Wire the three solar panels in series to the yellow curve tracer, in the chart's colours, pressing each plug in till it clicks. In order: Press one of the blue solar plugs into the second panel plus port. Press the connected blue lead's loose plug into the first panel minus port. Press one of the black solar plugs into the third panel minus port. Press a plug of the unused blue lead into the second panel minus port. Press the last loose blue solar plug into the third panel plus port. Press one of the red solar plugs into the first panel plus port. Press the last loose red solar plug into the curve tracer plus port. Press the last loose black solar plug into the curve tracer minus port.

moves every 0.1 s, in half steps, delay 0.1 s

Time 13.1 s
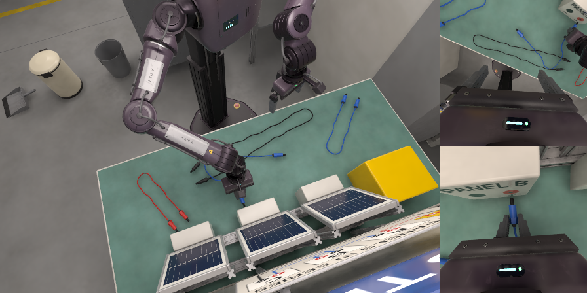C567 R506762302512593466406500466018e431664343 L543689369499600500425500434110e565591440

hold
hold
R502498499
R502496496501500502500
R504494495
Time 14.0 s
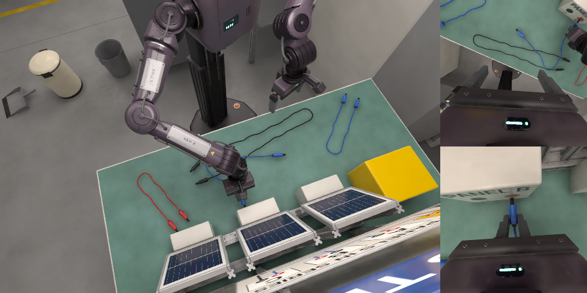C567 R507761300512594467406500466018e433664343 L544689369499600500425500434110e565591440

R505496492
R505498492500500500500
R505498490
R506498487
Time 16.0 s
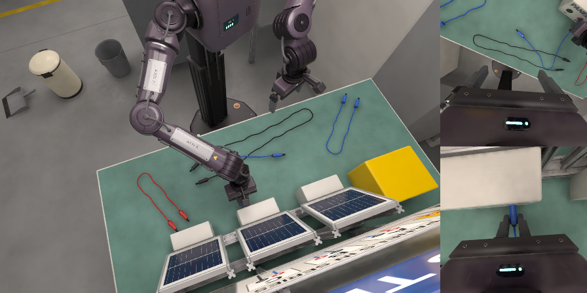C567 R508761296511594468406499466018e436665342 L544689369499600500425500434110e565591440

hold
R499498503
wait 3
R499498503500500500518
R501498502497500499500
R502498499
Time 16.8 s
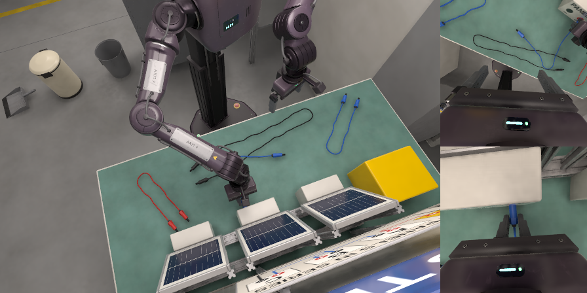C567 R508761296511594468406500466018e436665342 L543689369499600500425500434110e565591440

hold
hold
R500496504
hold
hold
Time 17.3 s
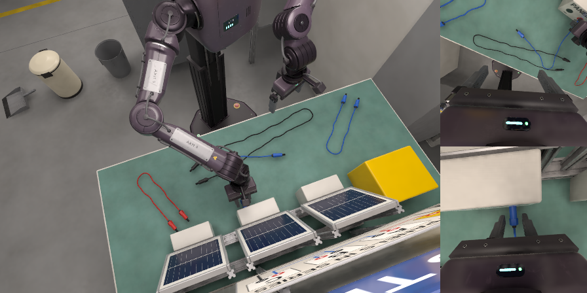C567 R509761295511594467406499466036e436665342 L543689369499600500425500434110e565591440

hold
hold
R499492506
R498476511
R502460525499492498500
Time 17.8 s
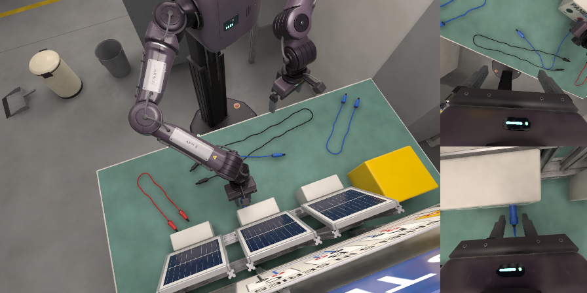C567 R508760296511594467406499466036e435665342 L544689369499600500425500434110e565591440

R515454550498472501500
R530460569498454501500
R540476574500446500500
R545492571500444500500
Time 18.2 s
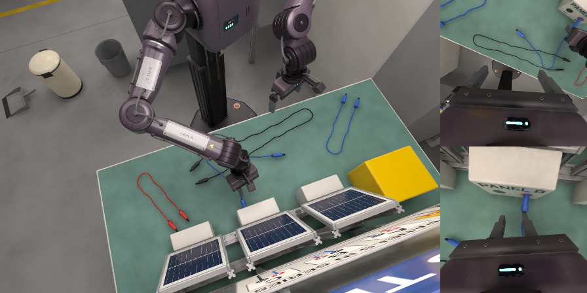C567 R513751307519594470418499443036e430661343 L543689369500600500425500434110e565591440

R547500570500442500500e514498496
R547504570501442502500
R546506568500442500500
R545508571500442500500
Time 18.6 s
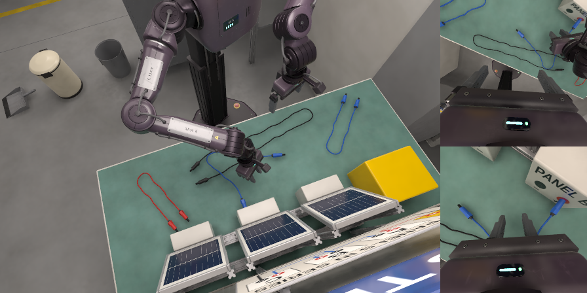C567 R524752322530594482450499413036e432661342 L544689369499600500425500434110e565591440

R547510574500442500500
R551514576500444500500
R553522583498448501500e556516495
R550528577498460501500e557514497
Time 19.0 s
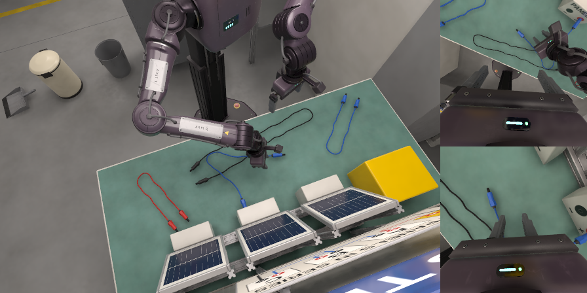C567 R534755339535594496492499400036e438663341 L543689369500600500425500434110e565591440

R539528558500478500500
R525524539
R509514518
R502502506
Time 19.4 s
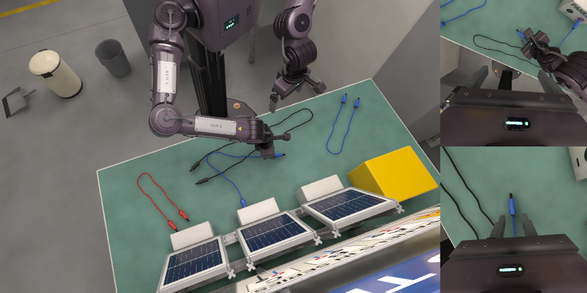C567 R542761350534594501507498400036e448667341 L544689369499600500425500434110e565590440

hold
hold
hold
R508516505500498500500
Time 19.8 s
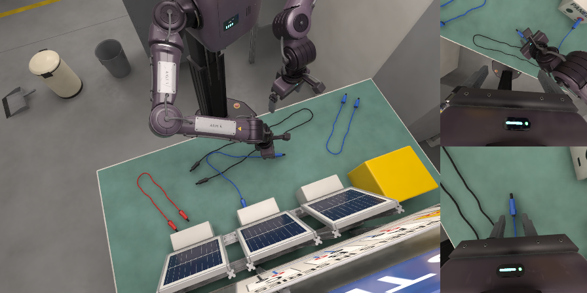C567 R542761350535594501506498400036e449667341 L543689369500600500425500434110e564590440

R515536505
R515540505501498502500
R514532503
R511522502
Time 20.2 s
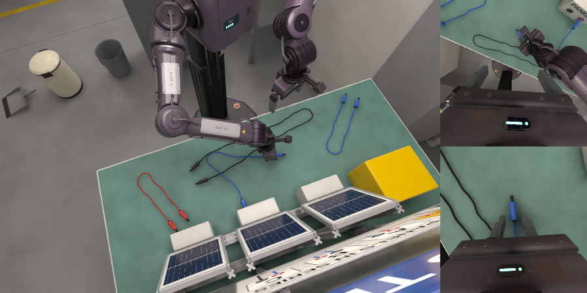C567 R545769350534594502508499400036e452671343 L544689369499600500425500434110e565590440

R505514504502500499500
R502504503
hold
hold
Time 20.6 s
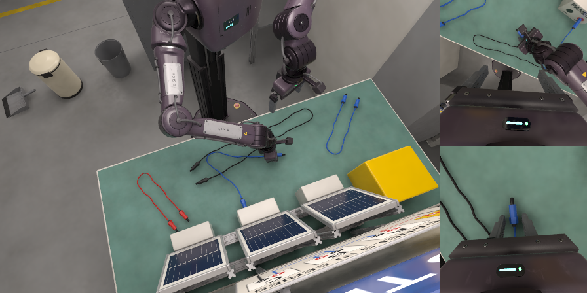C567 R546771350534594503508500400036e455673343 L543689369500600500425500434110e564590440

R499498503498500501464
hold
hold
hold
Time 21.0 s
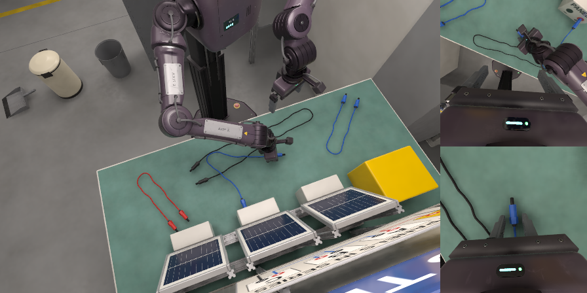C567 R546771350534594502508500400036e455673343 L544689369500600500425500434110e564590440

hold
hold
hold
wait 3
R503476501500504500500
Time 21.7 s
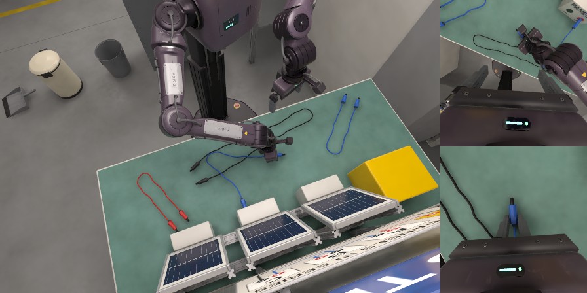C567 R546771350534594502508500400018e455673343 L543689369499600500425500434110e564590440

R505452497499512498500
R513440487499526498500e502480492
R520442480500542500500e515484493
R527456476500550500500e525494498
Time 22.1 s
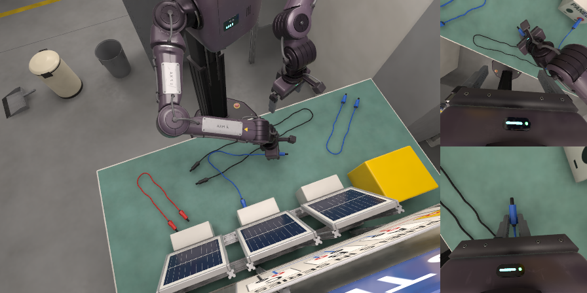C567 R548761348535594497493499400018e453670342 L543689369500600500425500434110e564591440

R527478476500552500500
R528490473500552500500
R526496474499552498500
R524500475499554498500
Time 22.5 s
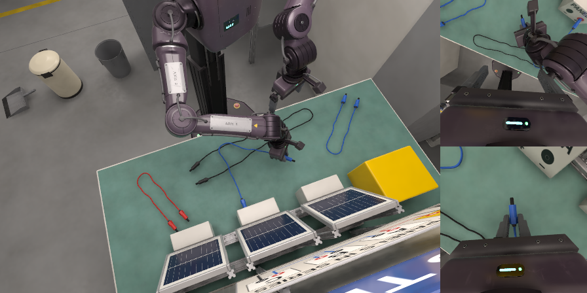C567 R554757341531594484454500411018e459670343 L544689369499600500425500434110e564591440

R524504475500554500500
R526504474500552500500
R527506471497552499500
R530508464497554499500e567508526
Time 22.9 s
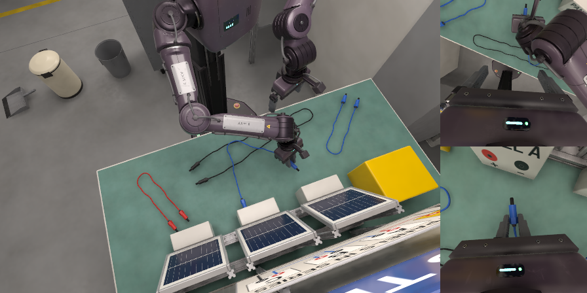C567 R560758334522594473422500437018e469674346 L543689369500600500425500434110e564591440

R531508463499550498500e572502530
R528508463500534500500
R524508468498518501500
R513504480497508499500
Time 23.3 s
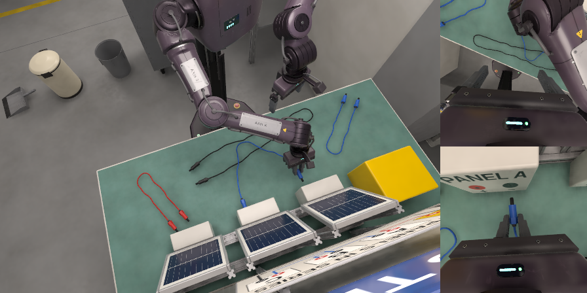C567 R566761326513594467407500464018e483675352 L544689369499600500425500434110e564590440

R504498495499502498500
R498498501
hold
hold
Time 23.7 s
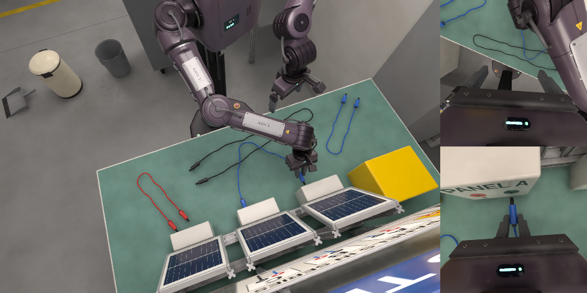C567 R567761324512593466406500466018e486675354 L543689369500600500425500434110e564590440

hold
R498498501
R501496497
R501496494501500502500
R502496496
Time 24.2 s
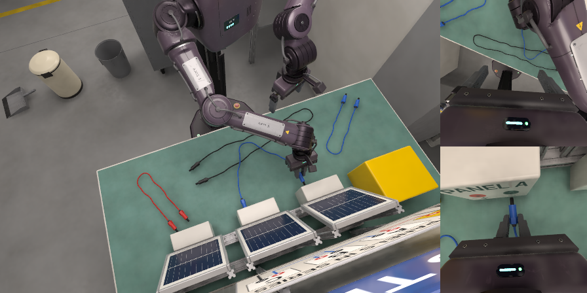C567 R567761323512593466406500466018e486675354 L544689369499600500425500434110e564590440

R502496496
R503496493
R502496492
R502496492
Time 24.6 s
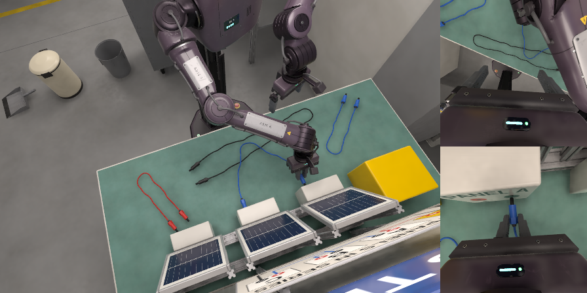C567 R568761321512594467406500466018e488674355 L544689369499600500425500434110e564590440

R502498492
R504496491
R504496488
R504498488
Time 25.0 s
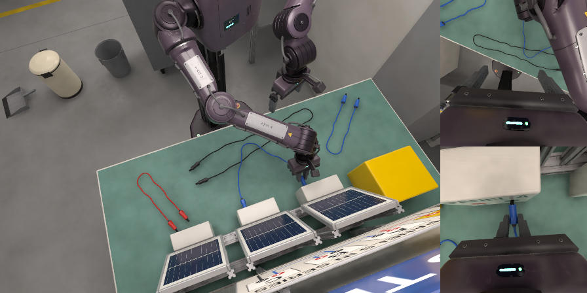C567 R569761319511594467406499466018e489674355 L543689369500600500425500434110e564590440

R504498488
R506498484
R507498481
R506498480
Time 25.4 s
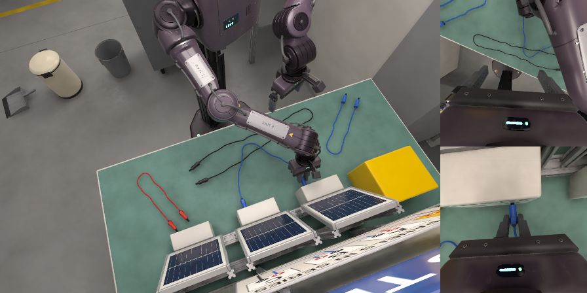C567 R569761318511594468406499466018e491673356 L543689370500600500425499434110e564591440

R506498480
R500500500500500500500
R500498500497502499500
hold
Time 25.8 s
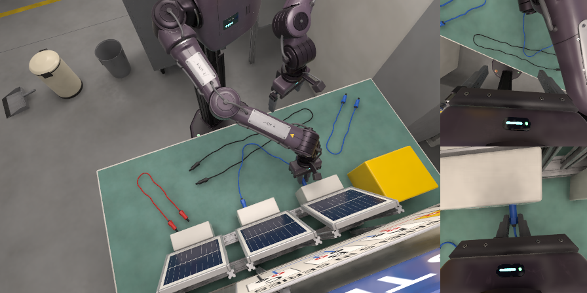C567 R570761318511594469406499466018e492673357 L543689370500600500425499434110e564591439

hold
hold
hold
R499496498498500497500
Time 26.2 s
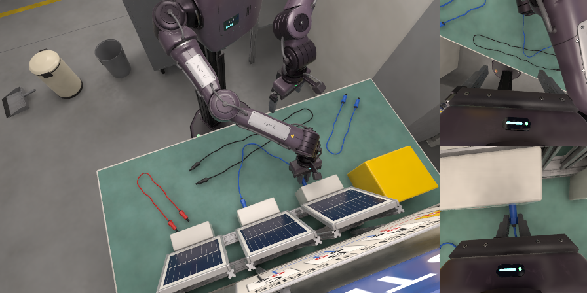C567 R570761318510594468406499466018e492673357 L543689369499600500425500434110e564591440

R498496501
R498496504
hold
hold
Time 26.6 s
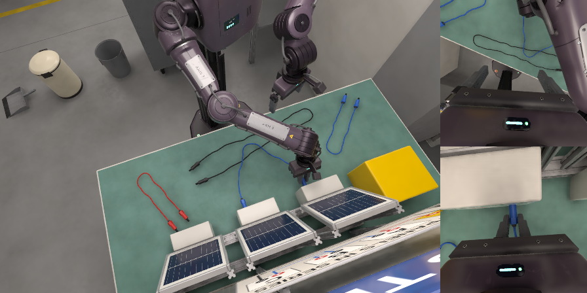C567 R570761318511594468406500466018e490674356 L544689369499600500425500434110e564590440

R498496504497502499518 L505504508499486498460
L510512512499470498460
L515520516497456499460
L521522518496446498500
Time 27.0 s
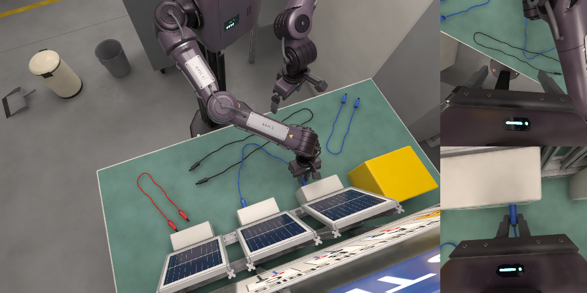C567 R570761318512594467406500466018e490674356 L545691370500600500432500426110e566591440

L522524519498442497460
R498492504 L523524521500442496460
R495480508 L523526521500442496460
R490464514500498500500 L522526519498440497466
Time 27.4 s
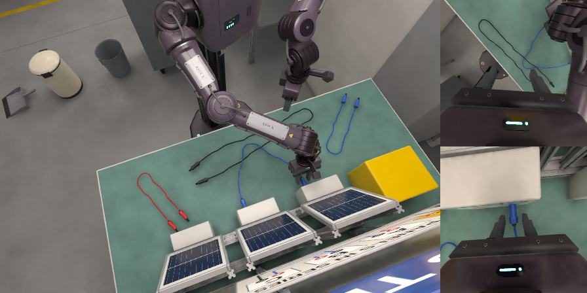C567 R569761318511594467406500467036e490674355 L549696374503600499470500405070e573595440

R466446522501496502500 L522524519500440496500
R438434525503494501500 L522524519500442496500
R417440522503490501500 L519524519500442496500
R404454516504488502500e411486464 L520524520501442494500
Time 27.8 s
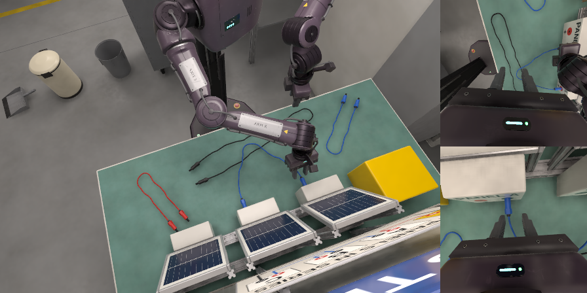C567 R563750321512594468407500464036e479672349 L555702378506600500515499401036e578600440

R398464515504488502500 L520524520502442496500
R397466514504486502500e404476476 L522526519502440496500
R398470515505486504500e406462479 L523526521502440496500
R398470515505488504500e408450485 L524524523502442496500
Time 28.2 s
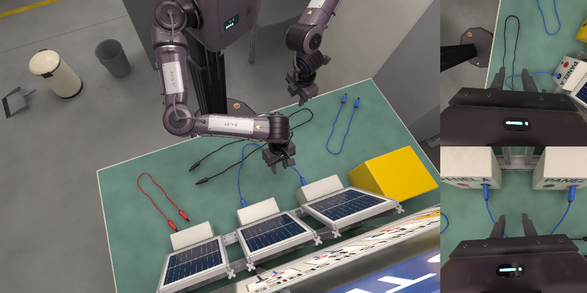C567 R544742324514594470410500456036e457668342 L558707381508600505552500415036e582606439

R396468516505488504500e402456496 L523524521502442496500
R395468515504486502500e399468510 L521526522503440498500
R395470515504486502500e400468519 L520526523503440498500
R397470514505486504500 L521524522503442498500
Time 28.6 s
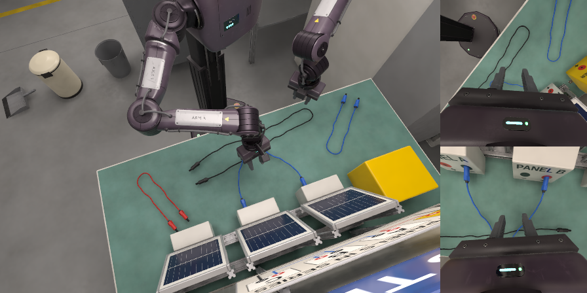C567 R518734327516595475416499446036e434659341 L563714386507599511588500452036e587612439

R400468514505486504500 L520524520503442498500
R404470514504488502500 L520524520504442500500
R422476512502490503500 L521526522503442501500
R444482509501492502500 L521526522503442501500
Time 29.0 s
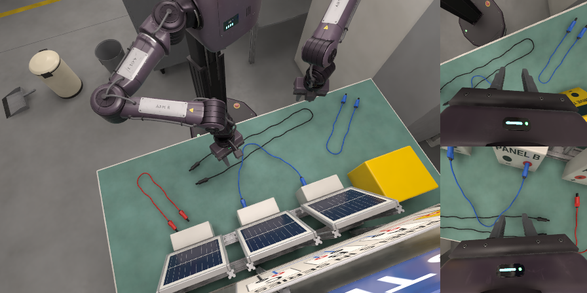C567 R496727329516596479422500438036e412651349 L568719389501599517600499496036e592619441

R470490505501496502500 L522526519503442501500
R489496502 L521524518503442501500e520526516
L519524519504440502500e520524520
L517526520504440502500
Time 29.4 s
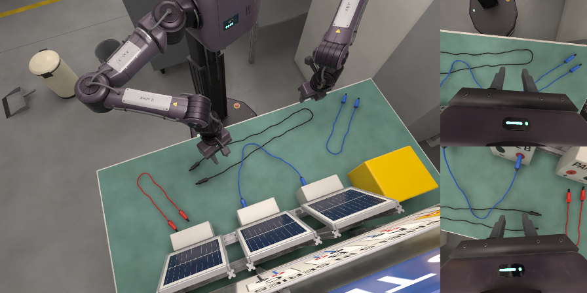C567 R488725330516597480424499435036e405647354 L572725393493598518592499540036e598625446

L517526520504442502500
L519524519502442503500
L518524517502442503500
L518524517502442503500
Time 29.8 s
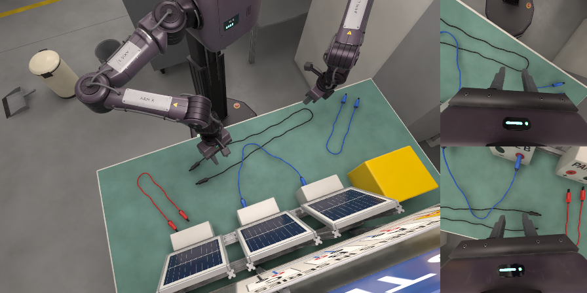C567 R488725330516597480424499435036e404647354 L576731396483597515564500577036e604632453

L520524516502442503500
L521524518500440504500
L520526516499440503500
L520526516499442503500
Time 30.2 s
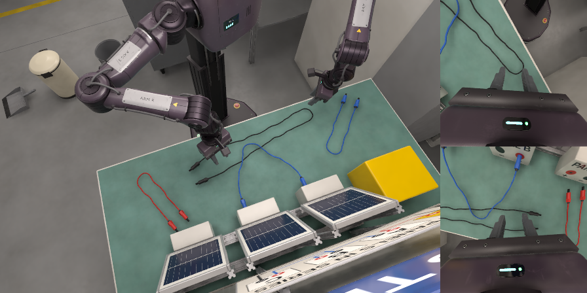C567 R488725330516597480424499435036e404647354 L580736399476597508529499596036e608639463

L521524515500442504500e511522543
L521524515499442506500e510520546
L520526513498442504500
L523526514498442504500
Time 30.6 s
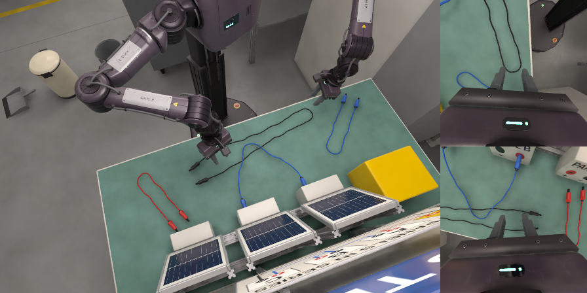C567 R488725330516597480424499435036e404647354 L586743401472596495479499598036e611645474

L523524514498440504500
L522524517498440504500
L524524515497442502500
L523524514497444502500
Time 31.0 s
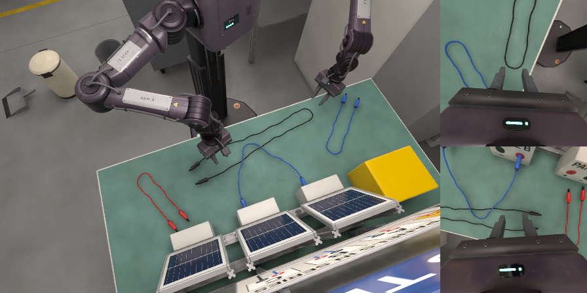C567 R488725330516597480424499435036e404647354 L591749404475595481437499578036e612650486

L519518511497454502500
L513512509498468501500
L507506503498482501500
L501502502
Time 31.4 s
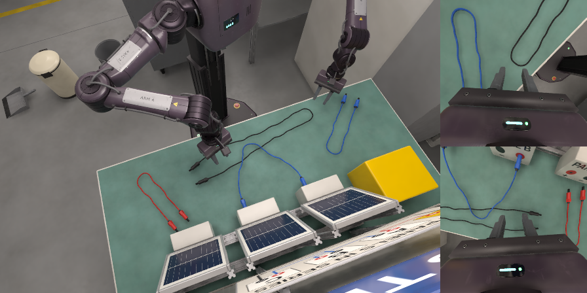C567 R488725330516597480424499435036e405647354 L596753407482594471414499551036e611654494

Le501496494
hold
hold
hold
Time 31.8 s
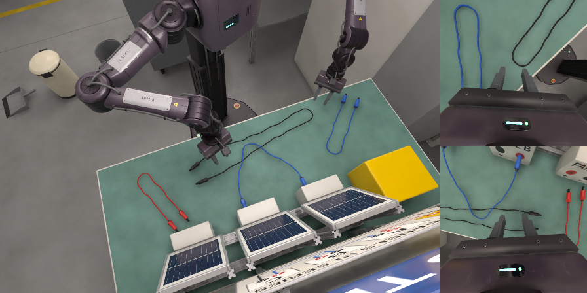C567 R488725330516597480424499435036e405647354 L596753406482594470413499549036e611653495

hold
hold
R498498501 L498498504
hold
hold
L499498503
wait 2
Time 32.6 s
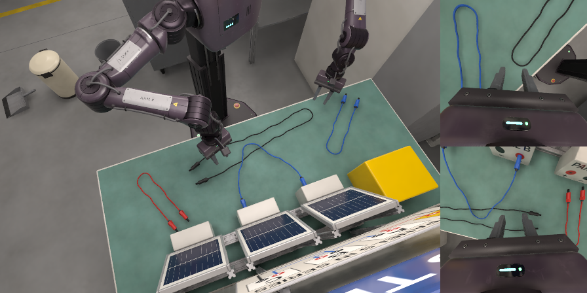C567 R488725330516597480424499435036e405647354 L596753407482594470413499549036e611653495

B500495494
B499486484
B498476472
B498467461
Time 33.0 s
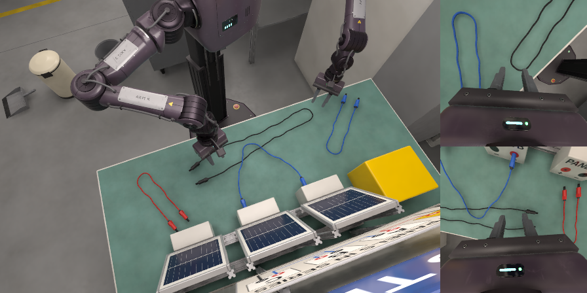C567 R482725328515597479422498437036e400647354 L592754402481594471415499552036e609653491

B497459452
B496452445
B495447439
B495444434
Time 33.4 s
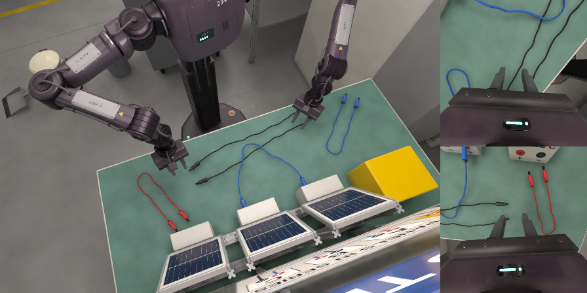C567 R444725318512597478413499450036e371647357 L564753374477594474424499565036e598653462

B494443432
B494442432
R498498504 B494444434
B495447438
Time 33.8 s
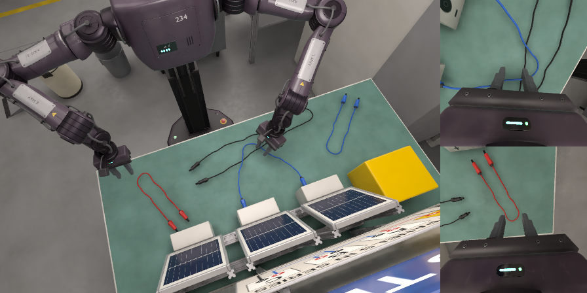C567 R400725315507597476406499467036e330647369 L528753348473594479437499578036e574653425

B496452444
B497459452
B497467460
B498475470
